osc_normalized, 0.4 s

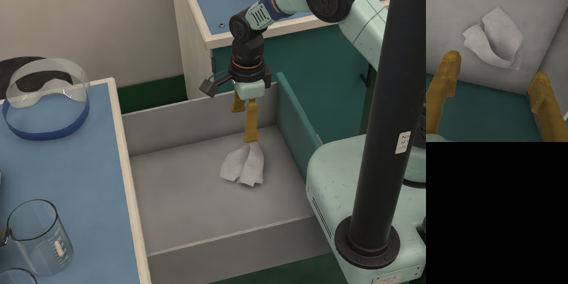R 332 211 138, -1 7 -100, 100 1 -1, 78. Camera -449 408 889, 70 -11 -71, -23 -97 -7

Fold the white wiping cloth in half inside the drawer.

[-0.026, 0.168, -0.177, 0.132, 0.004, 0.035, 0.41]
